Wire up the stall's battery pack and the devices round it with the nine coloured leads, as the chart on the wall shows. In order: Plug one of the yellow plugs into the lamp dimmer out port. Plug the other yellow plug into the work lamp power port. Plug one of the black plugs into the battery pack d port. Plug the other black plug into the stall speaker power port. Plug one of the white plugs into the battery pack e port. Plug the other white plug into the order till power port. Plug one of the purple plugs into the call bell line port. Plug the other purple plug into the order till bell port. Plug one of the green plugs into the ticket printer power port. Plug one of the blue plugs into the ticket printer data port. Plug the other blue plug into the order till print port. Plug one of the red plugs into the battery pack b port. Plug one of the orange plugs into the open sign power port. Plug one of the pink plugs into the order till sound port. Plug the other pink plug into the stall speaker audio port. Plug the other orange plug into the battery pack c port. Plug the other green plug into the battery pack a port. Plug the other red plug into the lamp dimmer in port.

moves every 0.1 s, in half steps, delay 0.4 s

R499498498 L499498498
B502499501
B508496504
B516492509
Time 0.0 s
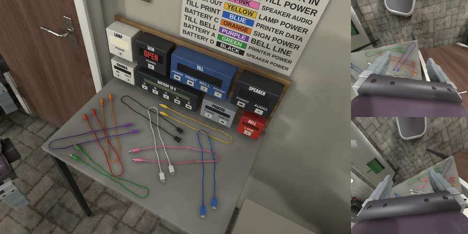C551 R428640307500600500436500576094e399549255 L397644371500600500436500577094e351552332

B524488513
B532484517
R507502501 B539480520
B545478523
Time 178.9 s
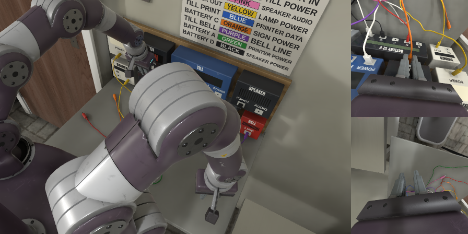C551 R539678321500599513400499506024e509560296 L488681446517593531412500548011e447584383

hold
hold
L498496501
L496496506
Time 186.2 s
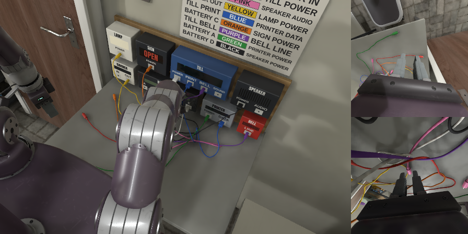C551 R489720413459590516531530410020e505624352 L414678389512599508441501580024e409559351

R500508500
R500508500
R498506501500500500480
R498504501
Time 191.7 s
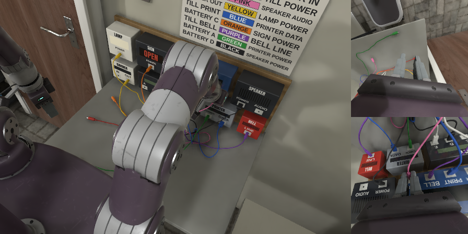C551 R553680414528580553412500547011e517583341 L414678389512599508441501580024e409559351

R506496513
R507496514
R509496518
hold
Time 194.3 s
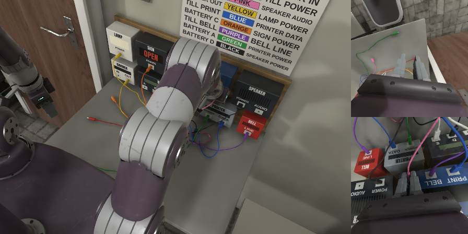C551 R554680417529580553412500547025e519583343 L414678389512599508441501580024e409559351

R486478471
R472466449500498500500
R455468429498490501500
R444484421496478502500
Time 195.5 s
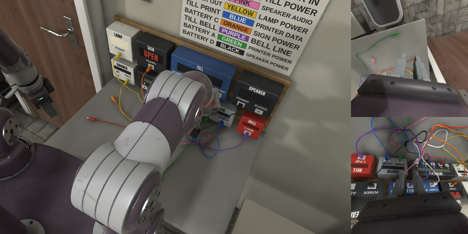C551 R535680398499583556400501497022e511586320 L414678389512599508441501580024e409560351

R455526478495438498500
R455528478495438498500
R455528478496438497500
R456524475496438497500
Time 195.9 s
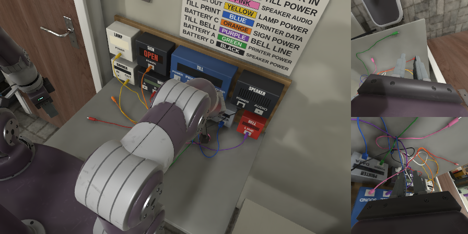C551 R524685394475586545413501451022e513590322 L414678389512599508441501580024e409559351

R458524474496438496500e501512533
R458524474497438495500e499506538
R460524473500438496500e497498544 Le498498505
R462524474500438496500
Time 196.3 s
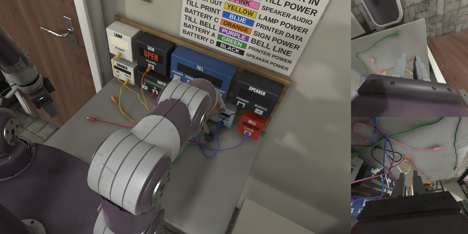C551 R515692389460588526445500417022e515595327 L414678389512599508441501580024e409559351

R462524474499438494500
R461524477499440494500
R462524474502440495500
R463526476502438495500
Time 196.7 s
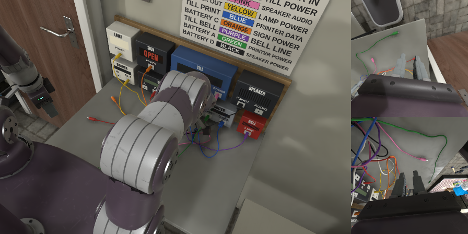C551 R506697384456590505490500401022e514596336 L414678389512599508441501580024e409559352

R464526478502438495500
R467526479504440494500
R469530478504442496500
R471538479505448497500
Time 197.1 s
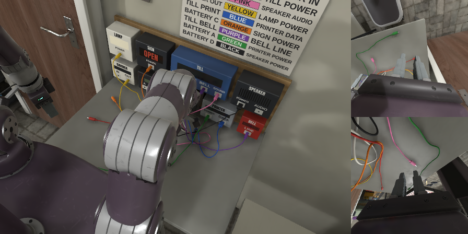C551 R498703379463592485536500407022e508600341 L414678389512599508440501580024e409559352

R481546485504466498500
R490544494502484499500
R496528497
R499512498
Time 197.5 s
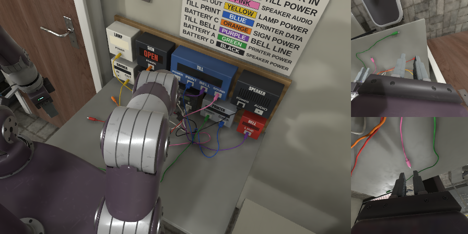C551 R491711374475593474573500431022e500605344 L414678389512599508441501580024e409559352

hold
R501500497
hold
hold
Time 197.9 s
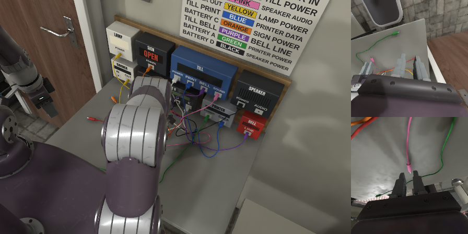C551 R489718374477593472578500437022e499610346 L414678389512599508441501580024e409559352

hold
R504512500498502501500
R510524502496504502500e510522520
R507524501e508516521
R504518498e502510513
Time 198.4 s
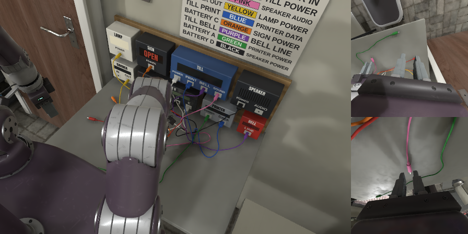C551 R489718374477593472577500437022e499610346 L414678389512599508441501580024e409559352

R501512497e500508509
R498510496e500506509
R499508498e499506507
R500506500500500500478e499508503
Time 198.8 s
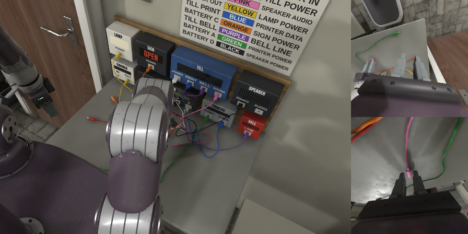C551 R491723374476593471576500435022e500614350 L414678389512599508441501580024e409559353

R501504497e500506500
R501502497e500502500
Re500502500
hold
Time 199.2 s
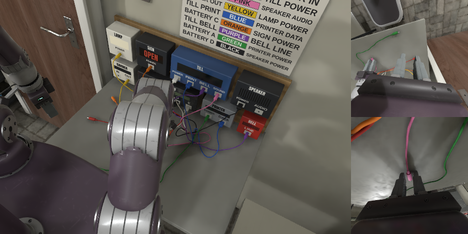C551 R491725374476593471576499435013e500615351 L414678389512599508441501580024e409559353

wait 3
R501474497
R504442498500504500500
R514416502500516500500
R527408504500530500500
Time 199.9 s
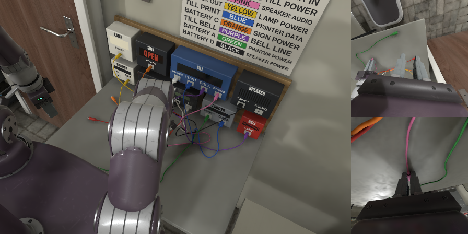C551 R491725374476593471576500435011e500616351 L414678389512599508441501580024e409559352

R541418506498546501500
R552432510498556501500
R557440511500560500500
R558444513500562500500
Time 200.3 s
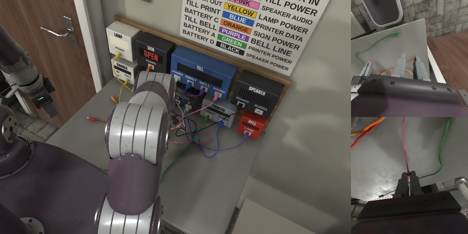C551 R493712375474593474570500429011e503602346 L414678389512599508441501580024e409559352

R557448516500562500500
R555450517499560498500
R555452517499560498500
R556454519500560500500
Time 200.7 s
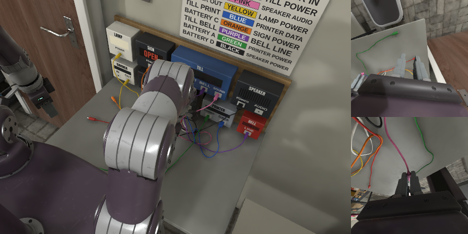C551 R504697378465593488535501406011e511592339 L414678389512599508441501580024e409559353

R559456520500560500500
R563460518499560498500
R564468515499560498500
R564474515499560498500
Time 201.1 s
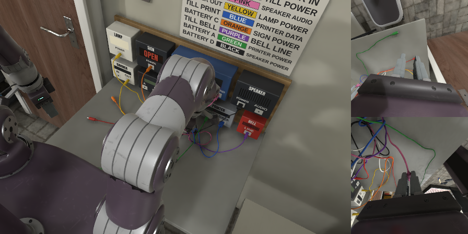C551 R517687382464593505488500401011e517585333 L414678389512599508441501580024e409559352

R564480511499560498500e520480490 Le499500498
R567484504500560500500
R568490497500560500500
R567492491499560498500
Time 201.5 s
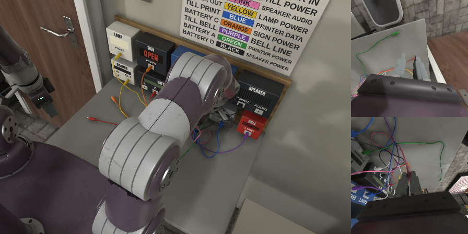C551 R530679386469593520445500416011e521581329 L414678389512599508441501580024e409559352

R567494486499560498500
R568496484499560498500
R574498483499562498500
R578500486499562498500
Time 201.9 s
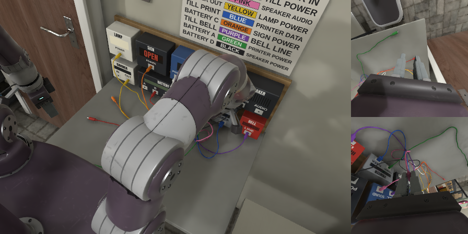C551 R545676387481593531414499450011e524578326 L414678389512599508441501580024e409559352

R579500487499560498500
R578502490499560498500
R579508501499558498500
R574514514499550498500
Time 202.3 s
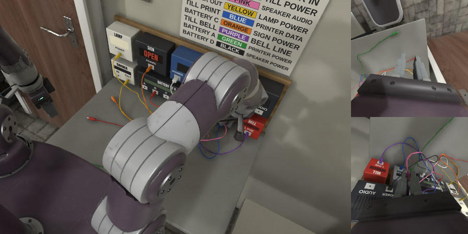C551 R561676384497593535400499494011e528577324 L414678389512599508441501580024e409559352

R554516531499530498500
R531516543499512498500
R511510535
R501504520
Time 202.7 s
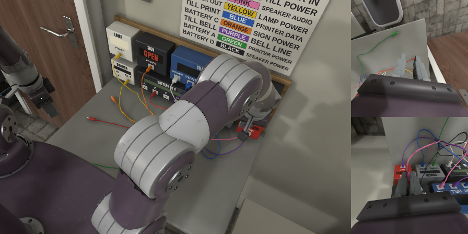C551 R579677384512594533407499538011e534581327 L414678389512599508441501580024e409559352

R500500509
R499500503
R498500501
hold
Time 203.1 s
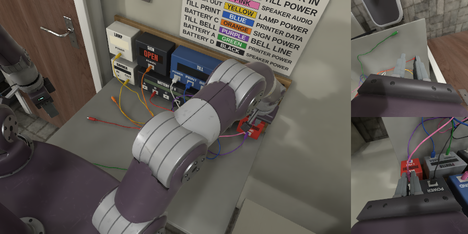C551 R585681391515594530412499547011e537587332 L414678389512599508441501580024e409559352

hold
R497498499
hold
hold
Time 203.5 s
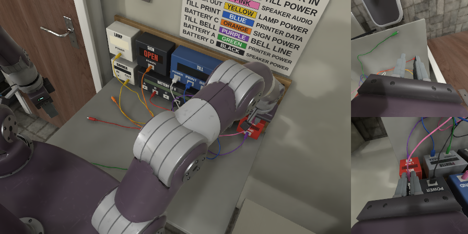C551 R585681392516594531411500546011e537587333 L414678389512599508441501580024e409559352

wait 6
R503496501
R508496503
R511494504501502497500
R511492504
R507494505
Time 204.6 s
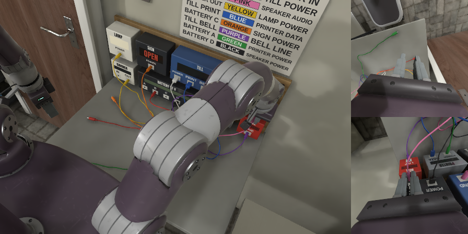C551 R585681393516594531411500546011e537587333 L414678389512599508441501580024e409559352

R504498507
R504500507
R504498509
R504496509
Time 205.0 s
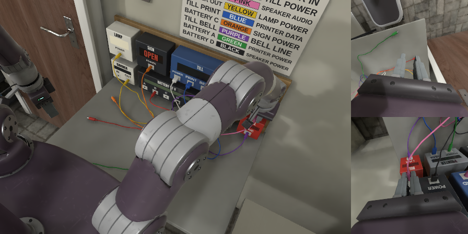C551 R587680394517594531412500547011e538588334 L414678389512599508441501580024e409559352

R506498513
R506500513
R506500513
R506498513
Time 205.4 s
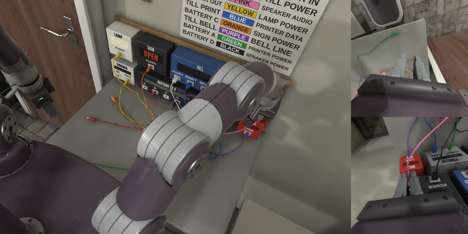C551 R588680395517594531412500547011e539590335 L414678389512599508441501580024e409559352

R510498515
R511498517
hold
R505498511
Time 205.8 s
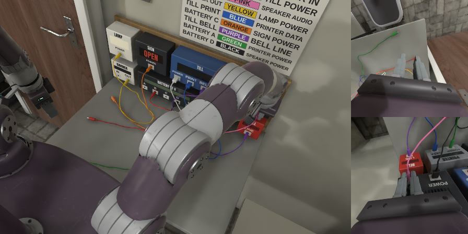C551 R589680397516594530412500547011e539592336 L414678389512599508441501580024e409559352

R503496505
R501496502
R498496496
R497496495
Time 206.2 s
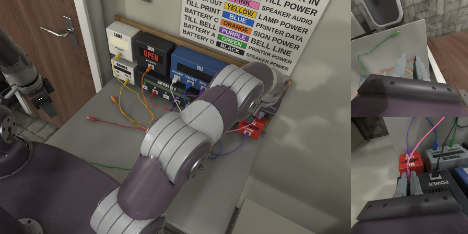C551 R589680398516594529412500547011e540593337 L414677388512599508441500580024e409559352

hold
hold
R497496495500500500515 L510508515501486497500
R497496495500500500511 L522520536502470495503
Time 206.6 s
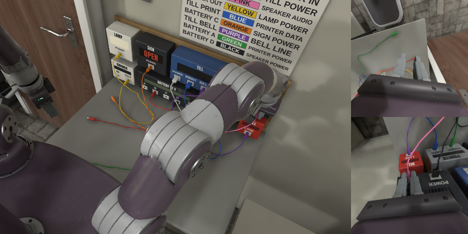C551 R589680398517594531412500547011e539591336 L414678389512599508440501580024e409559352

L534528554504458494500
R496496497e501504502 L542532566504450491500e519530560
R491480487e491482487 L547536571506446490500e522538554
R481462467e484456477 L545536571508444489503e527542545
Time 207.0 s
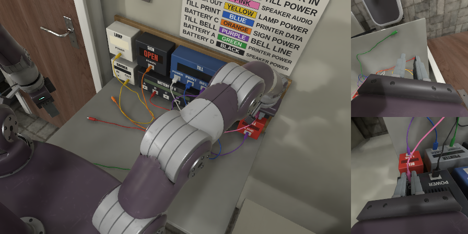C551 R589680397517594531412500547026e539591336 L416679392512599509435501576024e410561356

R466460441 L543534568511444490503
R453470421499498503500 L539532568512444492494
R444488412496492504500 L540534567512444492500
R440502412493486504500 L542536571512444492500
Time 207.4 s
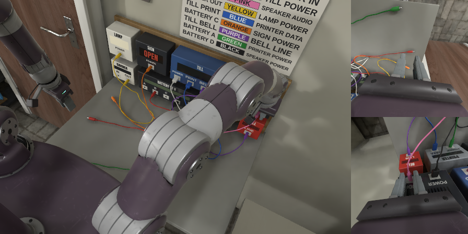C551 R588678395517594531412501547022e537586333 L425687406513598516412504546026e415569369

R437508411491482504500 L541538573513444494500
R438506408489482505500 L540538574513444495500
R438506408489482505500 L541536573513444495500
R438506408489482505504 L542536571513444498503
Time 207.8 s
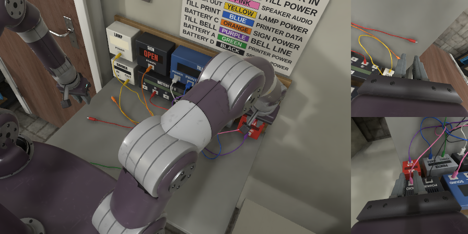C551 R578673379515594531410500543022e530574322 L434696421508596528400507506021e423579378

R434506410489482505500 L539542563513450498500
R434508410488484504497 L536548554511458499495
R434508408490484503500e472478462 L525544537509474500500
R436508409490482503500 L512538519504488500500
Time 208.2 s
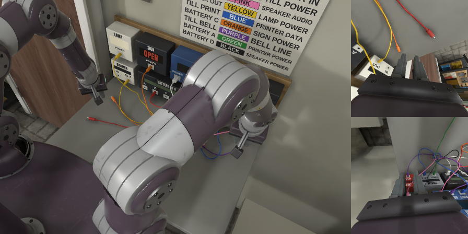C551 R565674360509596526405500531023e523568312 L442705437497593536407511465021e435590390

R437506411490482503500 L505524506
R439506414490484503500
R449506429490486503500 L500500500
R462506447492488502504
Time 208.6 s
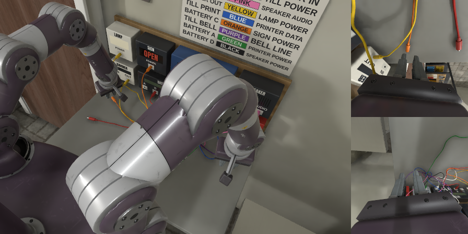C551 R552676340504598521402500519023e516563303 L449715447487591539419513443019e442602396

R478504469
hold
R498500496498500501497
hold
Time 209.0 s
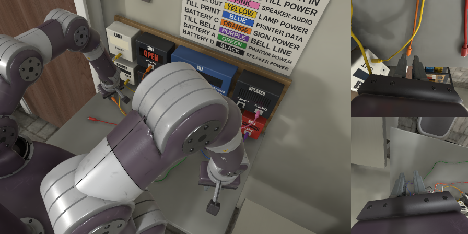C551 R540677324501599516400500507023e509561296 L449718447487591540420513442019e443604396

hold
hold
hold
hold
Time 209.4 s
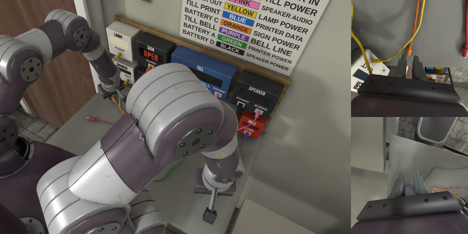C551 R539678322501599514400500506024e509560296 L449718447487591540419513442019e443604396

hold
hold
hold
L497498499
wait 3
L499502498
L502506499499498498500
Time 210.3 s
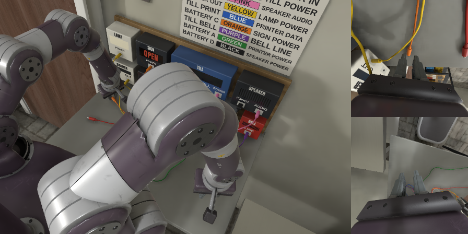C551 R539678322501599514400500506024e509560296 L449718447487591540419513442019e443604396

L503508501
L503508501499500498500
L504508503499498498500
L501510502499498498500
L500510500499500498500
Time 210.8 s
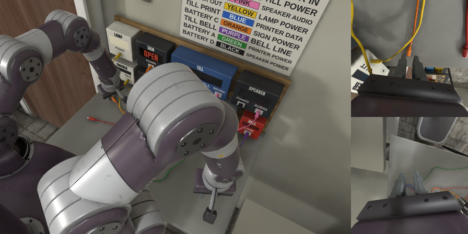C551 R539678322501599514400500506024e509560296 L449719447487591539420514442019e443605396

L502508499
L502508499
L500508500
L500508500
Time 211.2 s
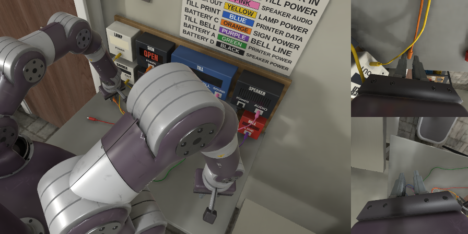C551 R539678322501599514400500506024e509560296 L450721448487592538421514441019e443607397

L500508500
L502506499500500500481
hold
L499500498
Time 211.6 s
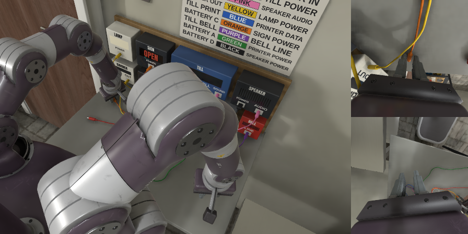C551 R539678322501599514400500506024e509560296 L450724448488592538421514441019e443609398

hold
hold
hold
hold
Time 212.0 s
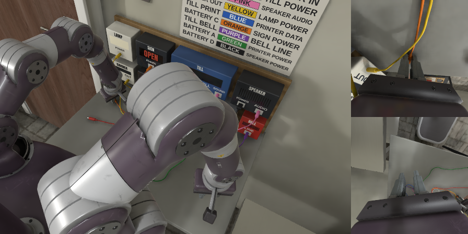C551 R539678322501599514400500506024e509560296 L451725448488592538421514441011e444610398

L496474484500504500500
L495450469500512500500
L499440445497528504500
L505446421496542504500
L523462408495552507500
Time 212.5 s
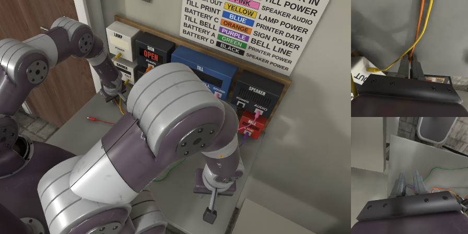C551 R539678322501599514400500506024e509560296 L450723447488592538420514442011e443608397

L543478402495558507500
L556490407495560507500
L566498413496560506500
L580504424497560508500
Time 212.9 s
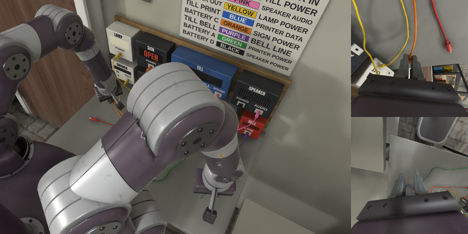C551 R538678322501599514400500506024e509560296 L453712432497592539406511467011e441595386

L593508440497560508500
L601510469498556505500
L604508502500548504500
L587504535501532502500
